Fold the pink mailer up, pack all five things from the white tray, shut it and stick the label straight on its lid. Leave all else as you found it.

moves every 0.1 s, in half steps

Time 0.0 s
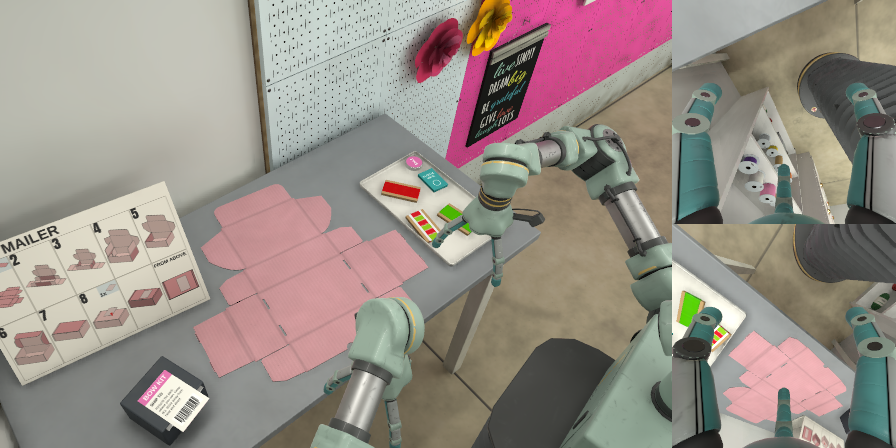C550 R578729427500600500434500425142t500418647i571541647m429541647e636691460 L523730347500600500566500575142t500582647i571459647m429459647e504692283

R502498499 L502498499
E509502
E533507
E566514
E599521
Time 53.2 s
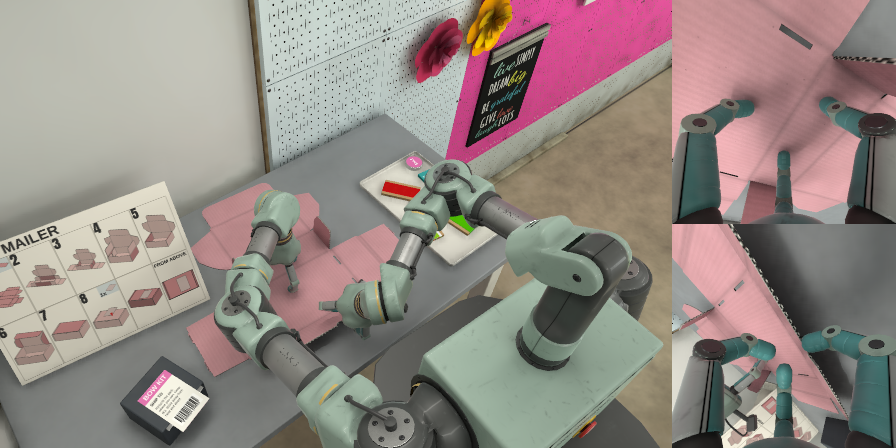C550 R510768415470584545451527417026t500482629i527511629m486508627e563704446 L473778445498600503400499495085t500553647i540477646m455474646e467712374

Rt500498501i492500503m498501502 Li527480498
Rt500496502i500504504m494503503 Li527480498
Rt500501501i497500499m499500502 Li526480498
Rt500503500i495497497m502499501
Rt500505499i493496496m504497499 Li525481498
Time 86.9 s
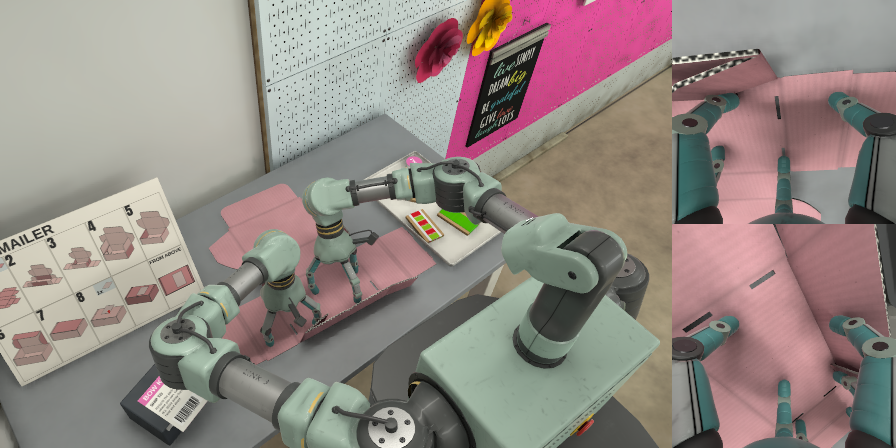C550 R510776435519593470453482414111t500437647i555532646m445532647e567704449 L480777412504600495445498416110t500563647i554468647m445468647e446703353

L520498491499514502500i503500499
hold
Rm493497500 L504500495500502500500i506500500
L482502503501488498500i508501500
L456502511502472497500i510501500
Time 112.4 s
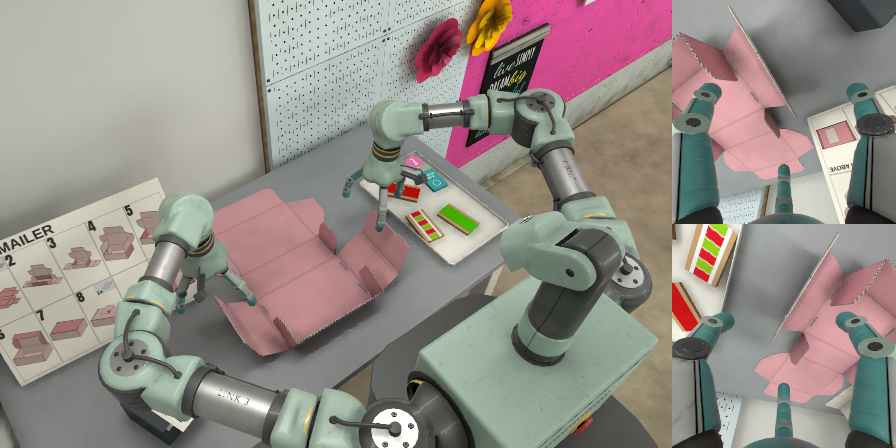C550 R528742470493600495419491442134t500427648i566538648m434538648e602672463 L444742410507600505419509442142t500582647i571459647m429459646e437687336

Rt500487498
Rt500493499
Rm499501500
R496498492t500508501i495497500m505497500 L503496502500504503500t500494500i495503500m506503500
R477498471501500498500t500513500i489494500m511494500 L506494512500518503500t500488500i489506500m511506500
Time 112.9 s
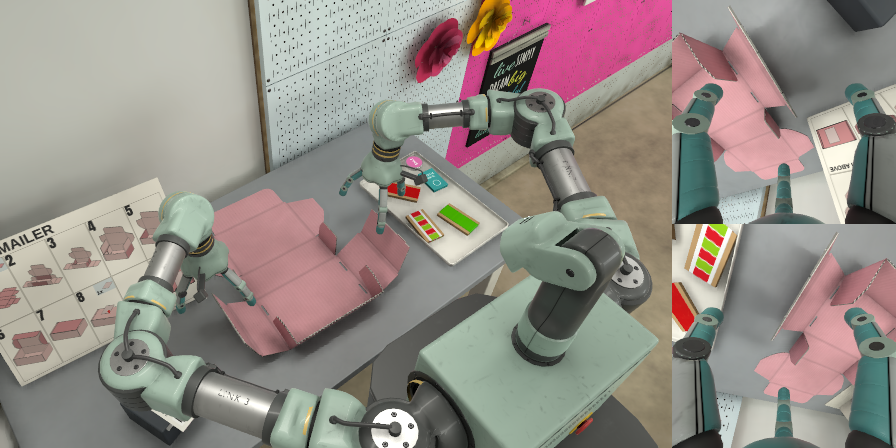C550 R528742470493600495419491442140t500423648i568539647m432539647e602672463 L444742411507600505419509443141t500579647i568461647m432461647e437687337

R451498446502500497500 L509494527501536506500t500488500i490506500m510506500
R425496415505500494500t500508499i491495499m509495499 L509494546502558507500t500491500i491505500m510506500
R405496391506500492500t500506500i490495500m510495500e384474469 L511496560503574510500t500494500i491506500m510506500
R392498376506500492500t500505500i490494500m510494500 L512494568503586512500t500495500i491506500m510506500
R388508375506500492500t500505500i489494500m511494500 L514496572503590512500t500495500i491505500m510506500
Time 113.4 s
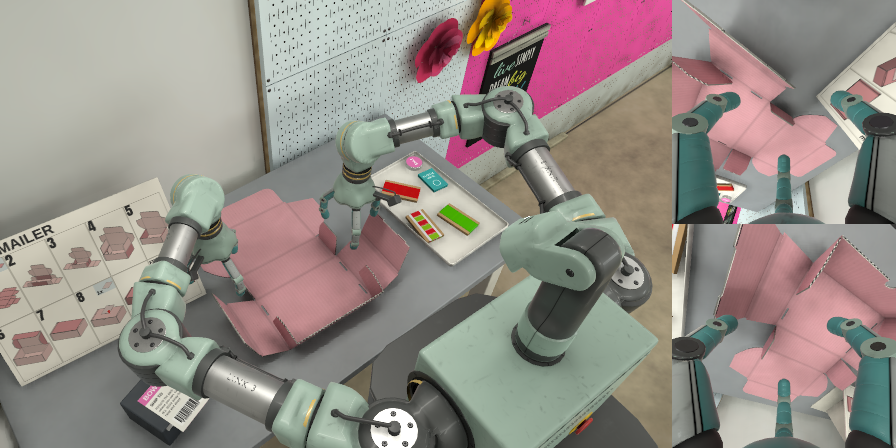C550 R511742452497600498419497442106t500436647i552530647m448530647e585668459 L446742421503600504402504482107t500565647i553470647m449470647e441688346

R397540385505500494500t500507500i490494500m510494500 L513504574500590513500t500493500i490505500m510506500
R415580404504500495500t500508500i490494500m510494500 L512518571498588512500t500492500i490505500m510506500
R441622435t500508500i490494500m510494500 L513546564498578512500t500492500i490506500m510506500
R466646465t500508500i496497500m505497500 L510572552498564509500t500492500i490506500m510506500
R487646484t500509500i496497500m504497500 L508588532501542506500t500492500i490506500m510506500
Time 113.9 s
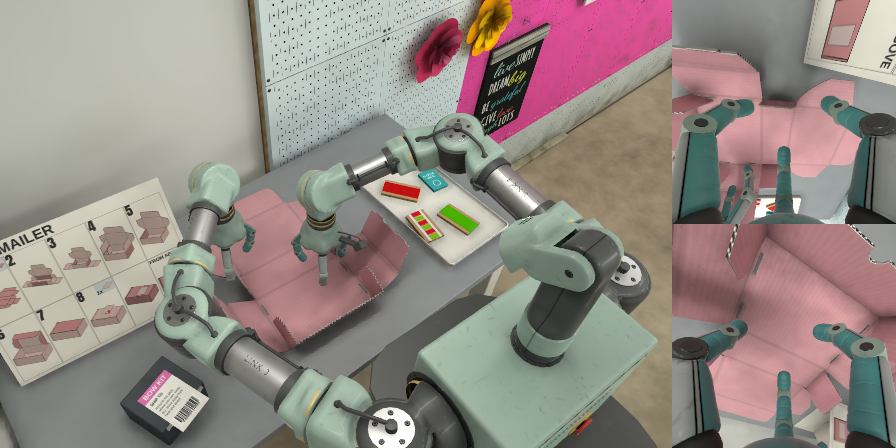C550 R498758438500600500419500442080t500446647i539523647m461523647e564678450 L447748433499600503405498532081t500555647i540477647m462478647e450695361

R497624490t500509500i497498500m503498500 L506582515t500491500i490506500m510506500
R502580494t500510500m503498500 L503556502t500491500i495503500m505503500
Rt500504499i492496499m508496499 L504528498t500488500i495503500m504502500
Rt500501500i499500500m501500500 Lt500488500
R504502498t500502500 Lt500496499i493504498m506504498
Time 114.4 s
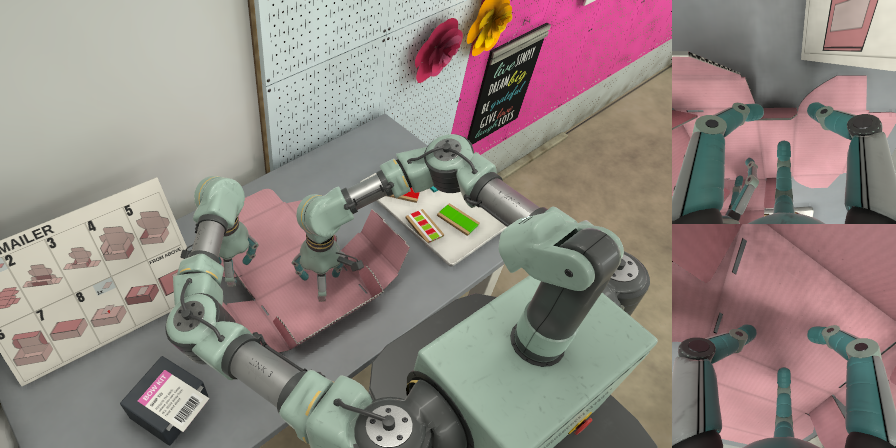C550 R497774437500600500419500442065t500456646i534519646m467519646e562690449 L447759435498600503409497541056t500539647i530483647m471483647e452702362

Lt500499500i498501500m501500500
Lt500495499i495503499m505503499
Lt500486497i488507496m512507496
Lt500496500i501499500m499499500
R504506498 L506514499
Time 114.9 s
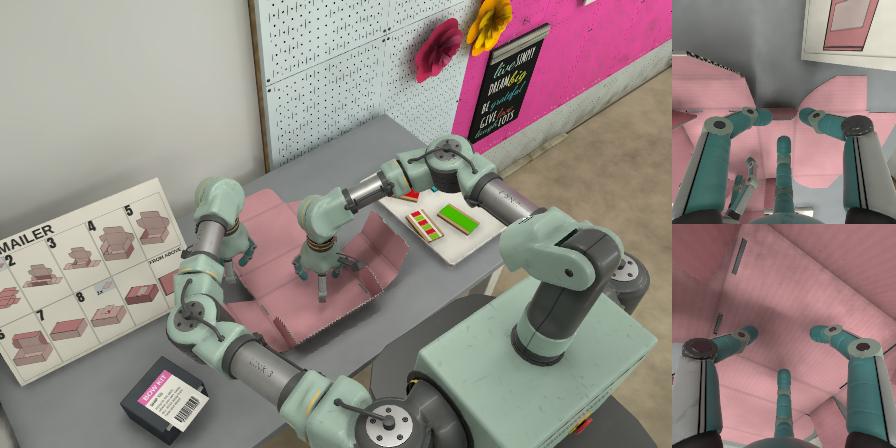C550 R497775437500600500419500442067t500459647i536521647m464521647e562690449 L448759435498600503409497541038t500529646i523487645m478487645e452702362

R504518498500498500500 L510538500499498502500t500502501i503498502m497498502
R505526497 L514554501
R504528495 L516554502t500492498i489507497m511506497
R504526495 L517540504t500496500i497502500m502502500
R502524497 L521520509t500496501i497502501m502502501
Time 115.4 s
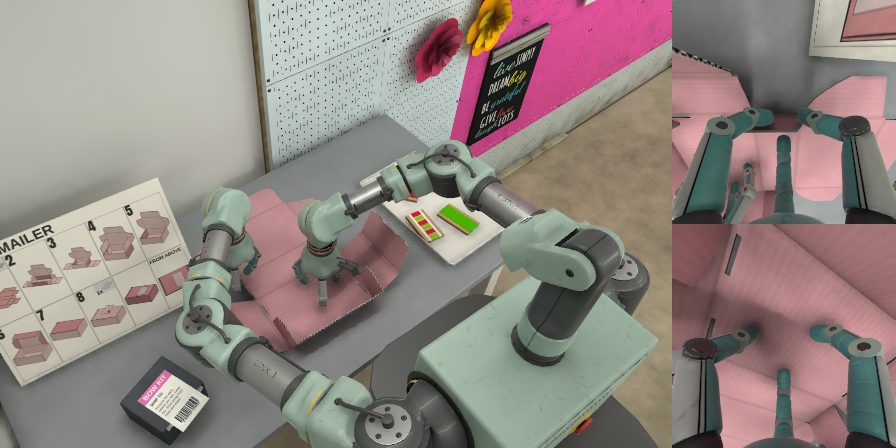C550 R497779436500600500419500441067t500459647i536520646m464520646e562693448 L450768436498600503408497540032t500526646i520489645m480488645e454707363

R504524495 L521508512t500498501i499501502m501501502
Ri499501501 L519502515t500496501i497502501
R505524497 L513500513t500495500i495502500m504502500
Lt500495500i495503500m505502500
L505498504t500494500i495503500m505502500
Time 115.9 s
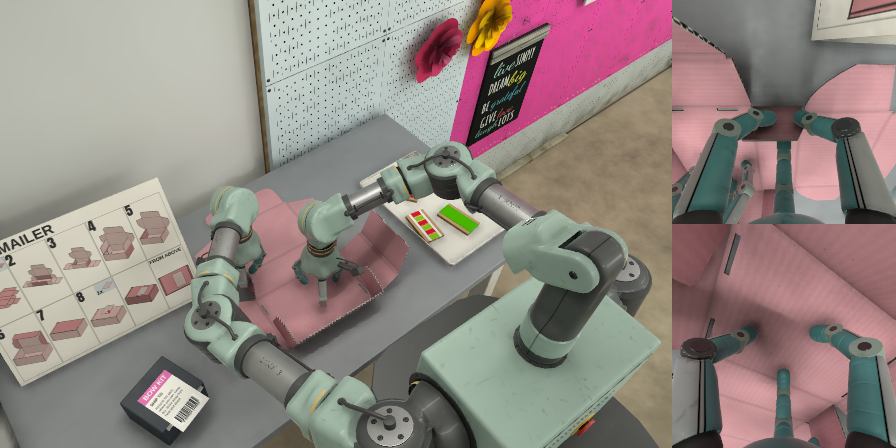C550 R497779436500600500419500441067t500458646i536520646m464520646e561693448 L453769438497600503408497540023t500520647i516491647m484490647e457708366

Lt500495500i495503500m504503500
Ri499502502m500502501 Lt500495500i494503500m504503500
Lt500495500i494503499m504503500
Rt500502500 Lt500495500i494503499m505503500
Lt500495500i494503499m505503500
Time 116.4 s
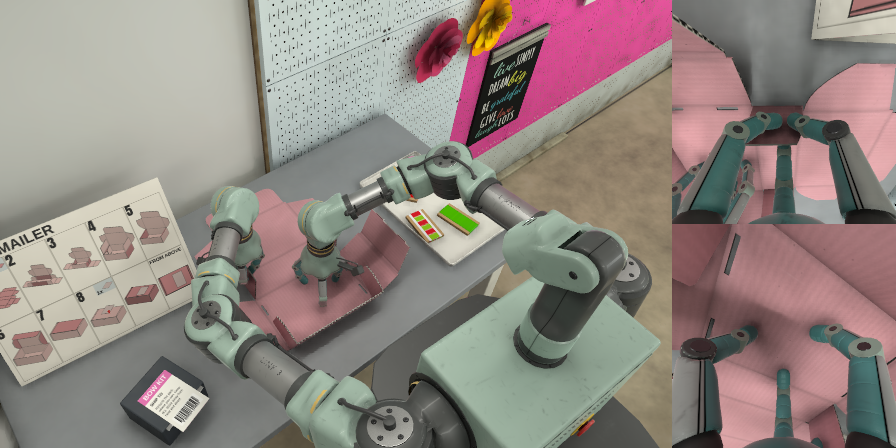C550 R497779436500600500419500441067t500458646i536520646m464520646e561693448 L453769438497600503408496540007t500512647i509495647m489494647e457708366

Ri498502502m500503501 Lt500495500m505503500
Ri498503502m499503502 Lt500495500i495502500m501500500
Lt500494497i491504495m510505494
Ri498503502 L498500499t500486491i480510486m522512485
Lt500479485i472515475m531518474
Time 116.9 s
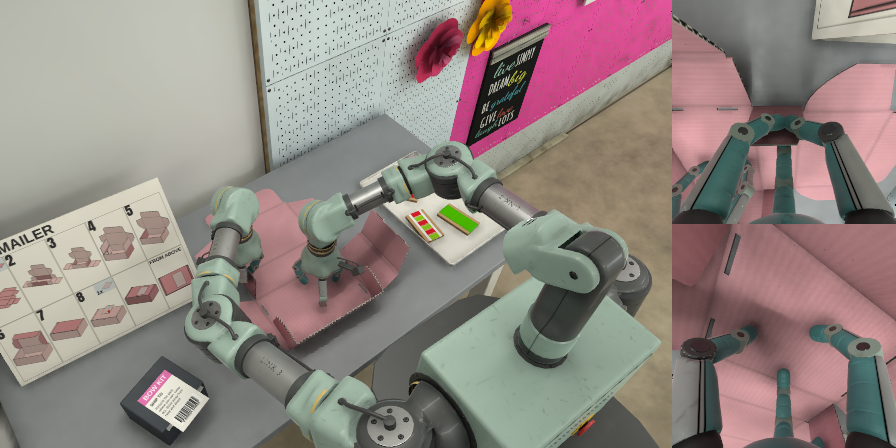C550 R497779436499600500419499441067t500458646i536520646m464520646e562693448 L453769438497600503408496540001t500508646i506498646m491495647e457708366

Ri498503502 L500500500t500478484i472515475m531518473
Lt500478485i471515475
Rm499504501 Li471515475
Rt500503501i498504502
hold
L501496498
R504526495m499504501 L505492497
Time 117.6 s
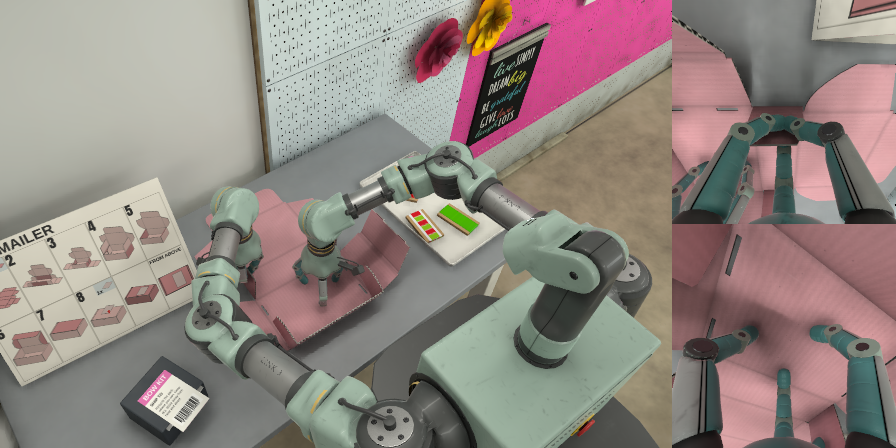C550 R497778436500600500419500441066t500459647i536520647m464520647e562693448 L453769438497600503408496540000t500507645i506498646m492495646e457708366

Rt500502500 L510486490
L517480482
L522476472
L529474464
L536478455m531517474
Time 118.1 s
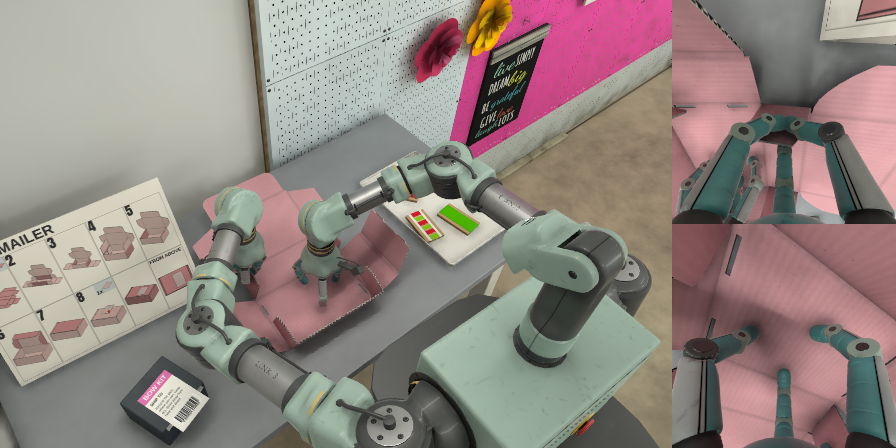C550 R497778436500600500419500441066t500459647i536520647m465520647e562693448 L455766435497600503408496540000t500507645i505499645m491496647e454707363

Rt500502499 L541486448
Rm498504501 L544496445497502495500
Ri497504501 L542506447487500490500
L541518451480500484500
Ri497505501m498505501 L538526459474500482500
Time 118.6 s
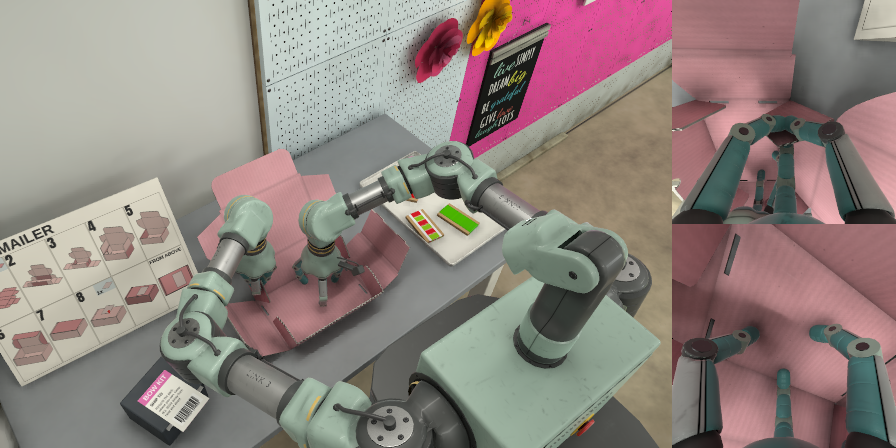C550 R497779436499600499419499441065t500460646i536520646m464520646e562693448 L463765426499600500408500540000t500507645i504498645m490499646e449706357

Rt500500501 L533532468477500481500
L526536477481502485500
Rt500499501 L518538484486500489500
L510536490
Rt500498500 L505534494492500497500
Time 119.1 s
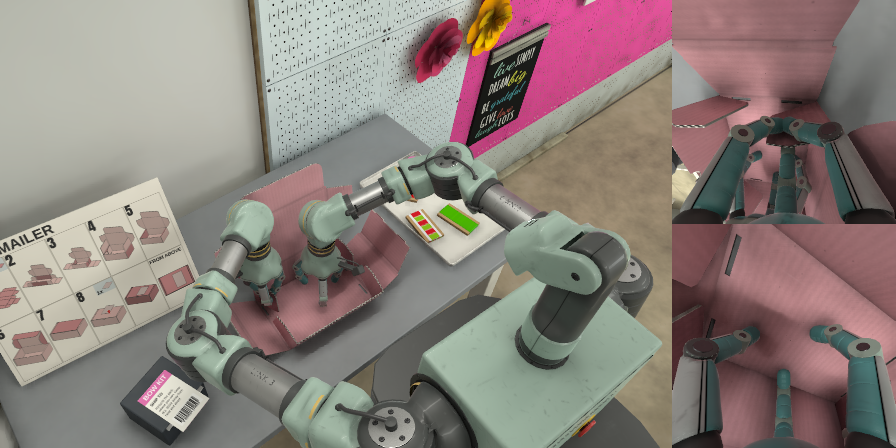C550 R497779436499600500420499441065t500461646i536521646m464520646e562694448 L468769421508599490409512539000t500505644i503496645m489500646e451708358

Ri498505502 L501532496
Rt500497501m499505502 L499530494
Rt500497501
L498528496
Rm500506501
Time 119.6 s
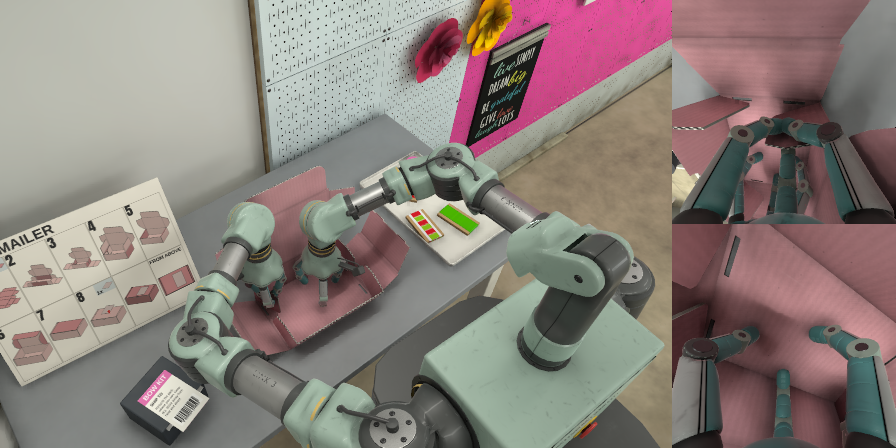C550 R497778436499600500419499441065t500460647i535520647m463520647e562694448 L468770421509599490409512539000t500504643i502495645m488500646e451709358

hold
Ri500506502
Rt500496501
R504522498m501506501
R504506498t500496500i500506501
R508480499
R513432500t500497500i501506501e514440514
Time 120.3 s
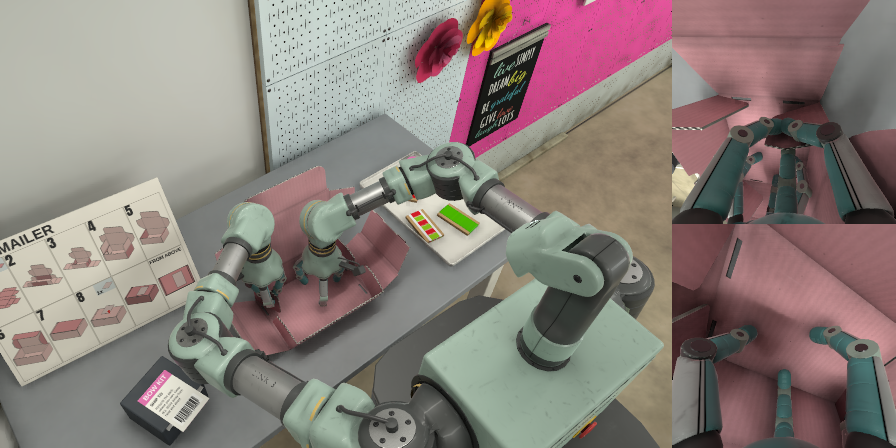C550 R498778436499600500419499441069t500457647i534523647m463523648e562693448 L468770421509599490409512539000t500503643i502494645m488500646e451709358

R518378499t500501500i502502500m501502500e521402519 Le509512505
R523336500t500502500i501496499m500496499e532374521
R540328501500494500500t500501500i500494499m500495499e545372521
R576350514500486500500t500505499i494492498m506493498
R615386533498476499500t500501500i499498500m501498500 Lt500483488
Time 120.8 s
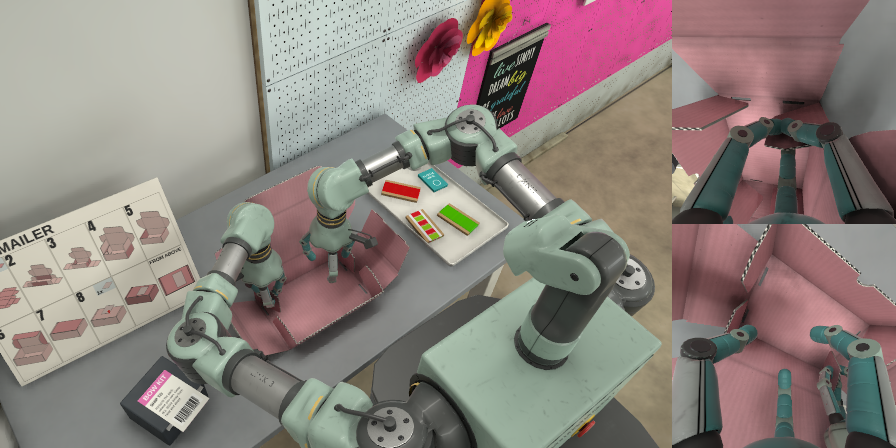C550 R504751437499600501421500439066t500458647i535520647m465521647e570672453 L468770421509599490409512539000t500503643i502494645m488500646e451709358

R649432547497466500500t500501500m500499500
R668468555497460500500
R679490561497456500500
R682496563499456502500
R678496562499456502500i501500500
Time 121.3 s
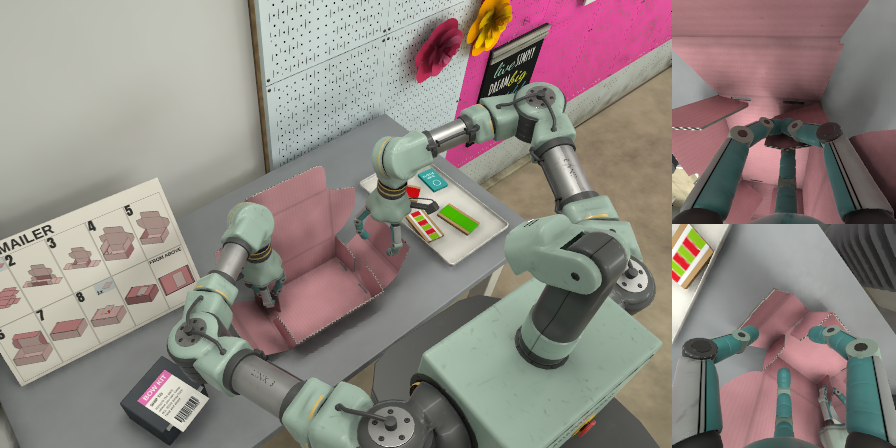C550 R535743447498600499439498421064t500459647i534520647m465520647e603668462 L468770421509599490409512539000t500503643i502494645m488500646e451709358

R669506558499458502500
R645544546500464500500
R613584534500472500500
R568616521
R530616511
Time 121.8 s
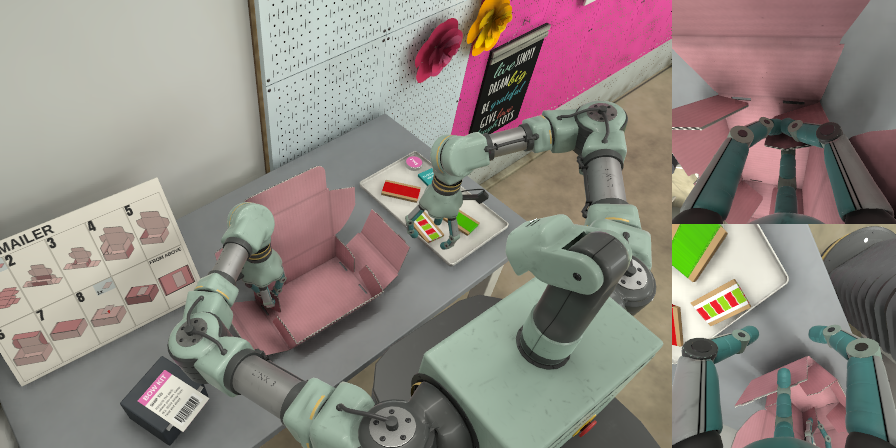C550 R563753456497600498459497409065t500459647i535520647m465520647e632679461 L468770421509599490409512539000t500503643i502494645m488500646e451709358

R508584503501496498500
R500546500
hold
R498506499500500500500
hold
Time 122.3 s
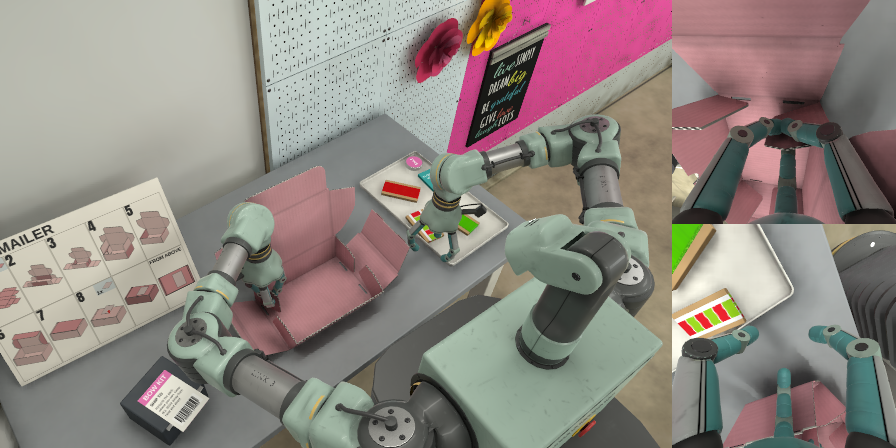C550 R564763457497600499460498408065t500459647i535520647m465520647e632685461 L468770421509599490409512539000t500503643i502494645m488500646e451709358

hold
R491532495499502502500
R486562489498502503500
R475572480
R468560472498500503500
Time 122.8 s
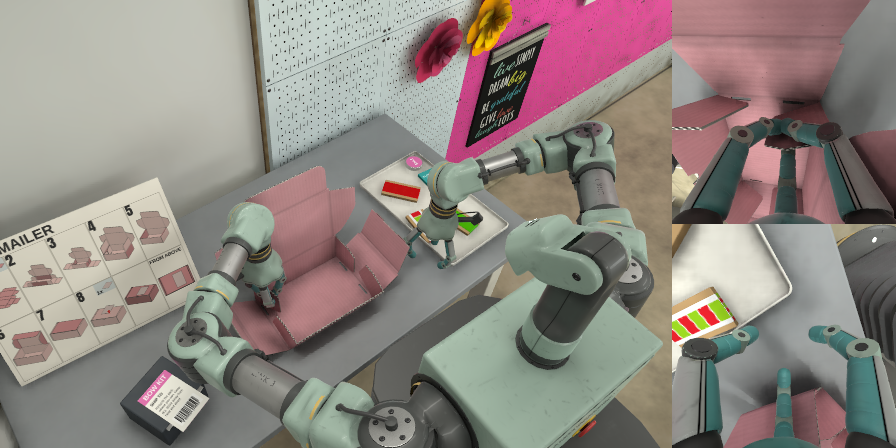C550 R562771455496600497460496409065t500459647i535520647m465520647e631690461 L468770421509599490409512539000t500503643i502494645m488500646e451709358

R459542468493500509500
R455526464485500522500
R453504465470500540500
R455480469459500557500
R459462475462498567500
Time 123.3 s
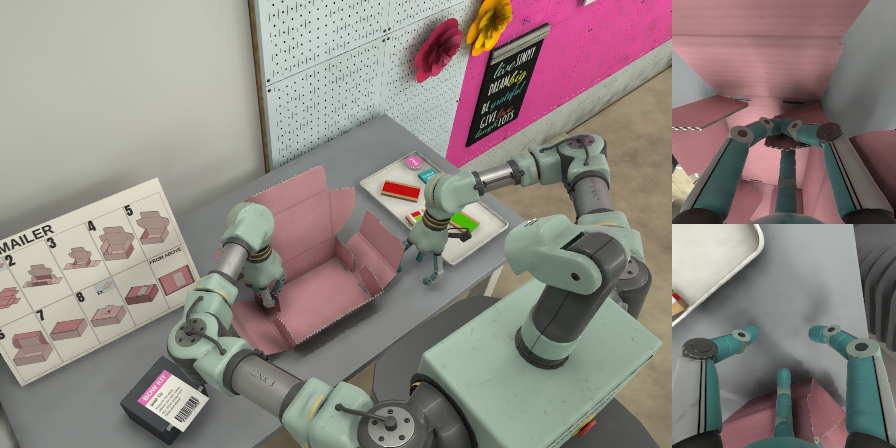C550 R553775448479596484462477410065t500459647i535520647m465520647e632697460 L468770421509599490409512539000t500503643i502494645m488500646e451709358

R459454478471498572500
R457450474480496571500
R454450468484496569500
R451446466487494564500
R446444462487494558500m499501500
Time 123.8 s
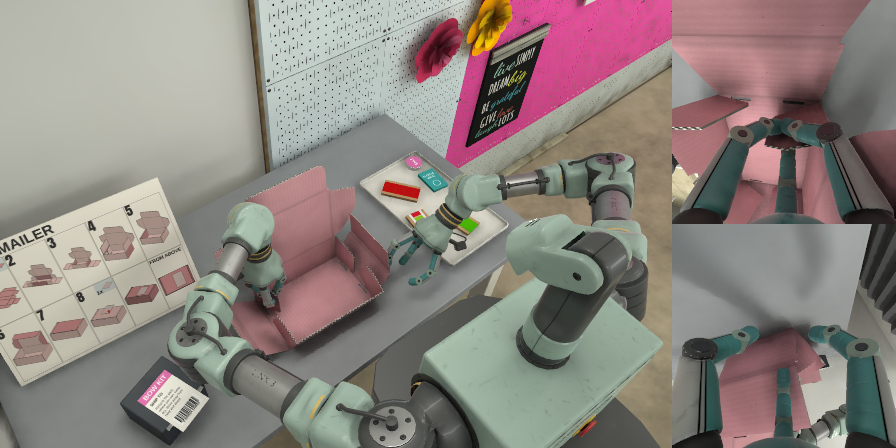C550 R544766442440573468483449416064t500459647i535520647m466519646e646704454 L468770421509599490409512539000t500503643i502494645m488500646e451709358

R443446459485494547500m499502500
R438454459484494536500e484530498
R438468459487494526500m498502500e468526505
R443484459t500496500i504502500m495504500
R455506464499500502500t500492500i507504500m490506500
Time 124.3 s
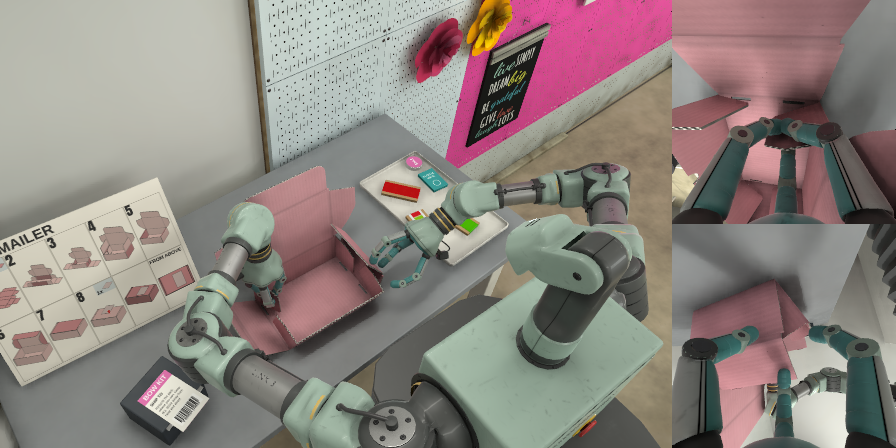C550 R532757434425553460500440420066t500459647i536520647m464521646e644709454 L468770421509599490409512539000t500503643i502494645m488500646e451709358

R465522470506502489500m490506500
R466524485513506474500m491505500
R463518501518508461500t500501500i499500500m497502500
R460512514520508452500i499500500
R461512520521510445500t500504500i496498500m502498500
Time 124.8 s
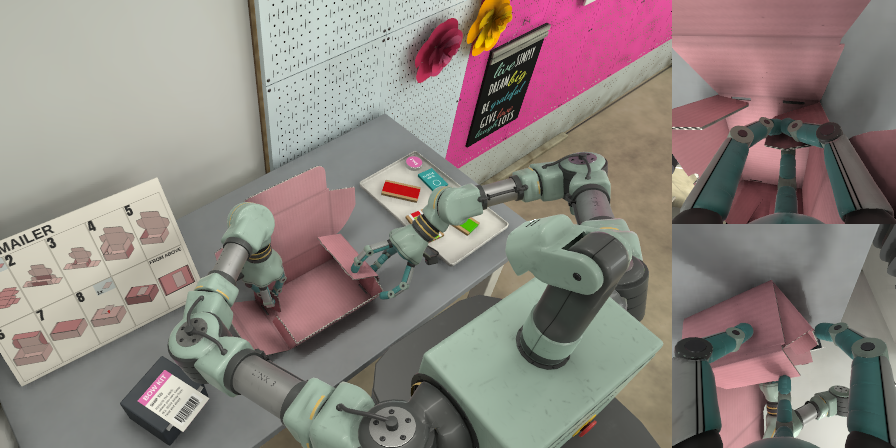C550 R526761431432565465490445417083t500452647i541524647m454527646e632705459 L468770421509599490409512539000t500503643i502494645m488500646e451709358

R467510519520510439500t500501500i499499500m500499500
R473508514521508435500t500509499i488493498m512492499
R481508508524506432500t500517496i478487494m523486496
R489512501525504433500t500518496i476486493m525484495
R494518498530504437500t500519494i476486490m527484492
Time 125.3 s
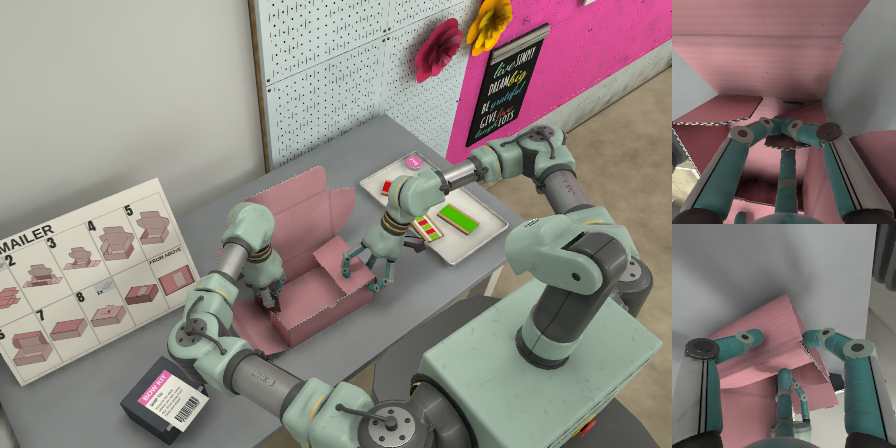C550 R522764434468592480466469411049t500467644i526515644m470518644e606691463 L468770421509599490409512539000t500503643i502494645m488500646e451709358

R500522497532502444500t500513496i483489493m515490495
R505528497531502451500t500523492i475484488m518488493
R510532497528500461500t500523492i476482488m513491495
R515536497522500469500t500522492i476481487m513492495
R516534492517500475500t500520492i481482489m511494496
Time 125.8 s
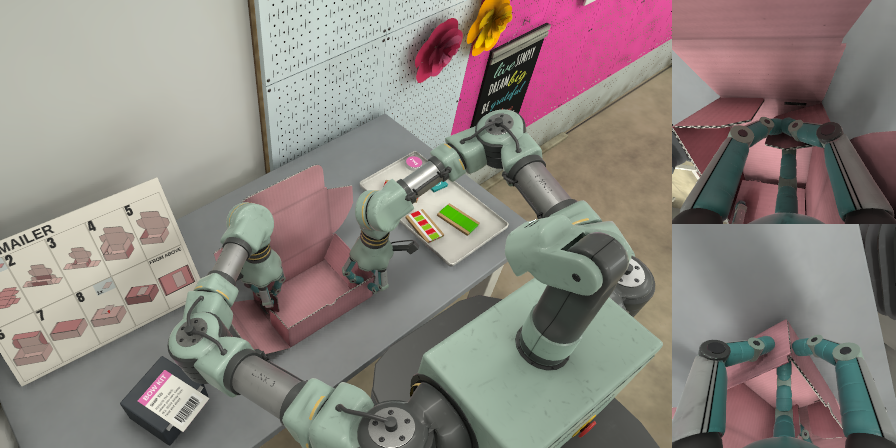C550 R524768433498600499460499409019t500480642i513511640m487508640e584682460 L468770421509599490409512539000t500504643i502494645m488501646e451709358

R519536492515500478500t500517493i481486490m515491492
R518534494512500482500
R515530497508500486500m515488490
hold
hold
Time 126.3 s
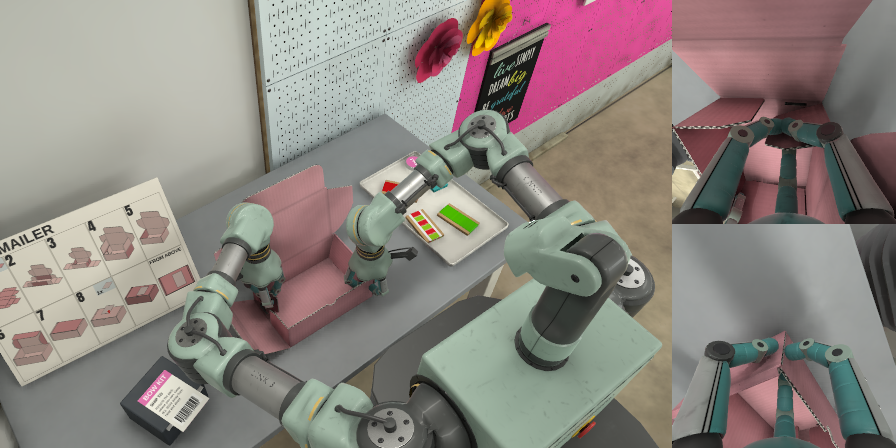C550 R526771432508599508460511409010t500484641i506506637m487509640e577680457 L468770421509599490409512539000t500504643i502494645m488501646e452709358

Ri489492494
hold
hold
hold
hold
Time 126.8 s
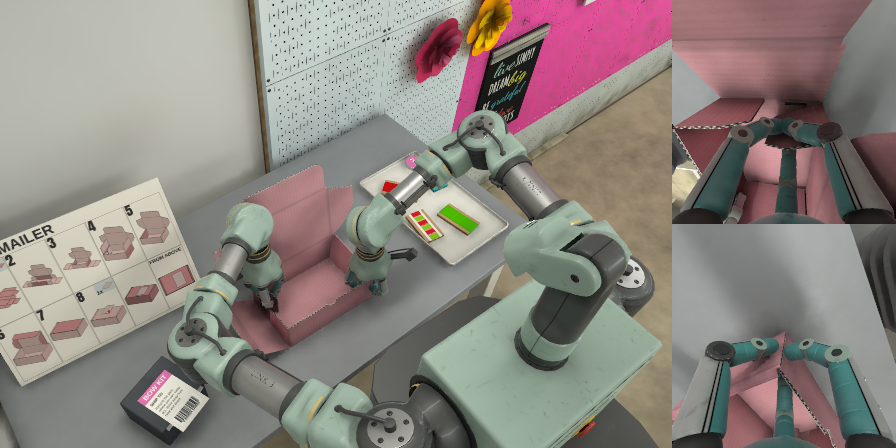C550 R526771432508599509460511409010t500485641i506505638m487509640e576680457 L468770421509599490409512539000t500504643i502494645m488501646e451709358

R505510507481498508500t500509496i493494496m511493495
R501504511466498517500t500506498i497496499m507494497
R502508517452498513500t500504499i499497500m505496499
R499514520445500502500t500502499i500497500m503496498
R498520519438500489500t500501500m502496499
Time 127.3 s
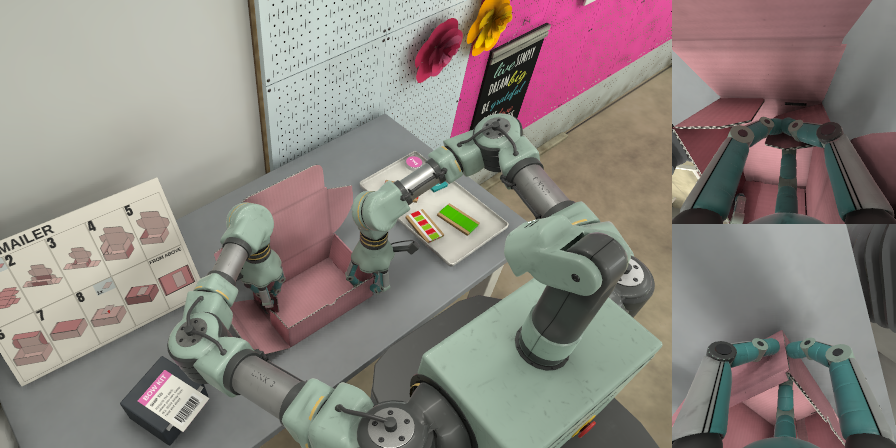C550 R527771434503599489461491408011t500486641i508506640m487510641e586686460 L468770421509599490409512539000t500504643i502494645m488501646e451709358

R496522512434500480500t500505500i493495497m506493498
R497520510436498474500m504493499
R499518504441498471500t500504500i492496497m505494499
R499522502450498473500i491495495
R500524500461498479500
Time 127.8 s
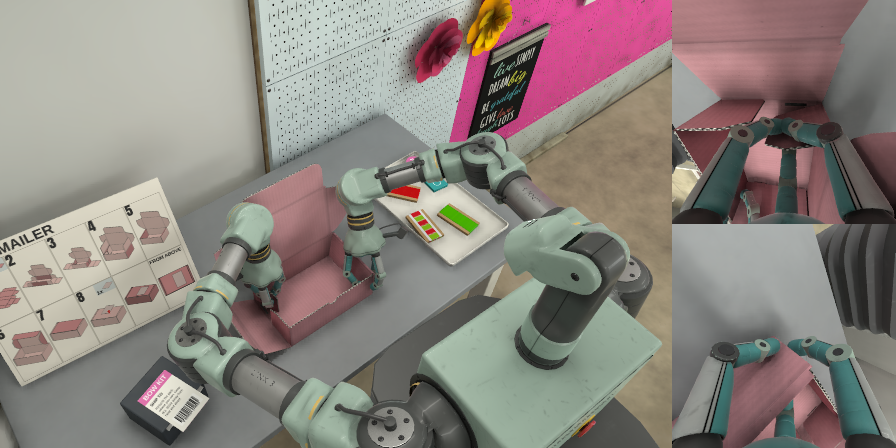C550 R526773435520585452457463418013t500486643i510508642m487510642e579696457 L468770421509599490409512539000t500504643i502494645m488501646e451709358

R501524498473498486500i489494494m505495498
Rt500502499m504495498
R504518495i487493493m504495499
Ri487493492m503495500
hold
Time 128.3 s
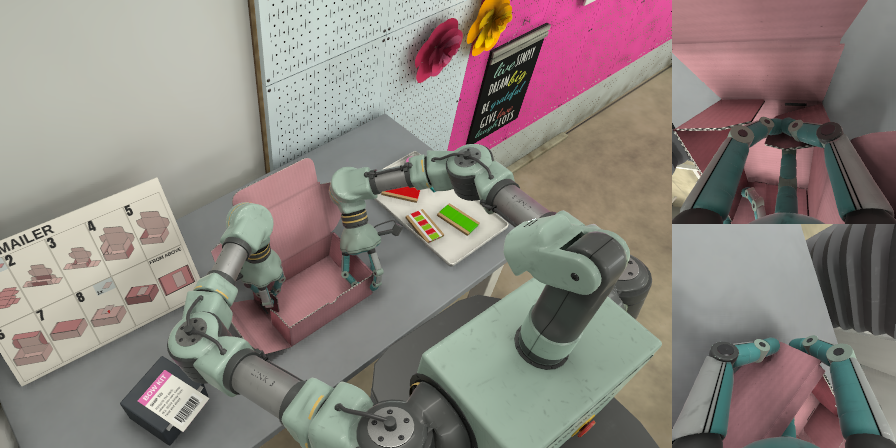C550 R526774435525578443455457422014t500486643i512509643m487511641e574700454 L468770421509599490409513539000t500504643i502494645m488501646e451709358

hold
R505520494499498494500t501504499i484492490m505495499e490524490
R505526494500496490500i483491489m506495498e485530483
R505528494504494485500t501505499i482491488m507495498e473532479
R505530491508492483500t500506497i489491494m507493497e467528477
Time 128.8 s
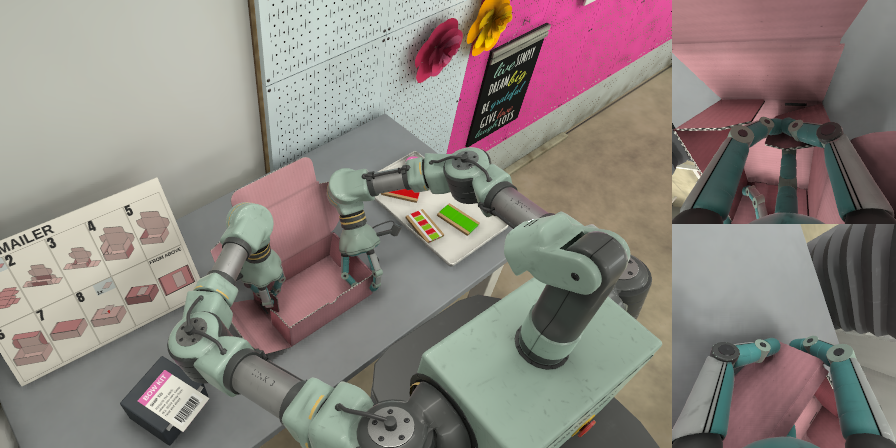C550 R526775435528578444454460421014t500487643i511509643m487511641e573701453 L468770421509599490409512539000t500504643i502494645m488501646e451709358

R505530491511490480500e458526472
R503530490510488477500e455526467
R502528488507488478500e451528466
R500526487505486478500e452530464
R500526487i488490492e452528464
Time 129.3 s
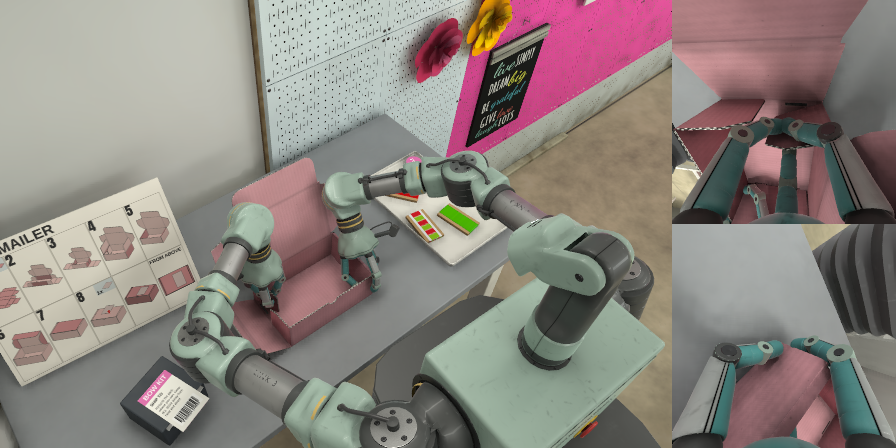C550 R527776436532581451452470418012t500490641i512510644m490512641e571702451 L468770421509599489409512539000t500504643i502495645m488502646e452709359

hold
hold
hold
hold
R501514486497484488500t500500501i489491493m502494498
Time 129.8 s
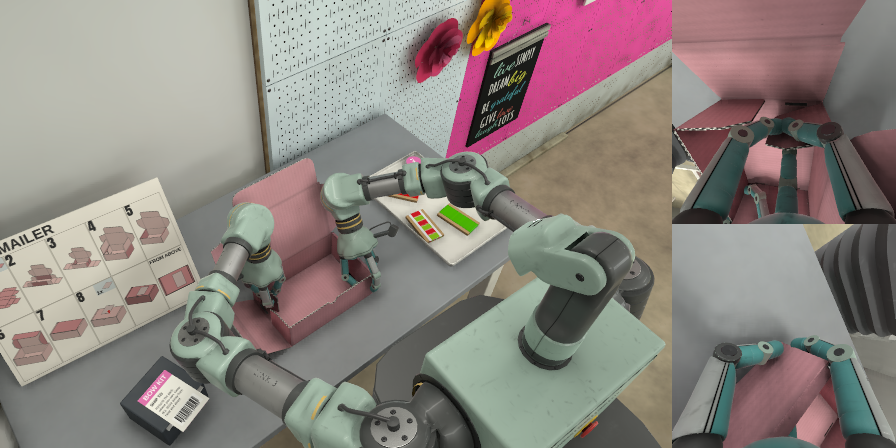C550 R526776436533582454452472417010t500491641i513510645m491511641e570703451 L468770421509599489409512539000t500504643i502495645m488502646e452709358

R503506487505480491500t500498501i492492495m499495500
R503502487512480494500t500497502i493493496m498496501
R503502487518482497500t500497501i495494496m497497501
R502508488515486494500t500497501i496495497m497498501
R502518491507490491500t500501501i495496498m500499501
